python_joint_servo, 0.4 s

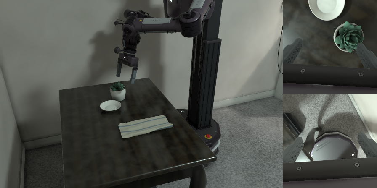R joints -15 13 -11 129 11 -106 34, 371 -214 175, 13 -7 -99, -50 -87 0, 110. L joints 57 44 -71 94 -78 -37 150, 516 216 142, 25 8 -97, 34 -94 0, 110. Torso joints 738. Camera 860 1414 680, -30 -84 -45, -94 35 -1
right.servo_j([-0.265, 0.222, -0.198, 2.251, 0.197, -1.842, 0.594])
right.gripper.move(0.110)
left.servo_j([0.990, 0.769, -1.238, 1.634, -1.355, -0.644, 2.620])
left.gripper.move(0.110)
torso.move(0.738)

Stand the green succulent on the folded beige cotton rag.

right.servo_j([-0.268, 0.222, -0.199, 2.251, 0.197, -1.839, 0.595])
left.servo_j([1.023, 0.571, -1.278, 1.503, -1.420, -0.704, 2.817])
torso.move(0.739)
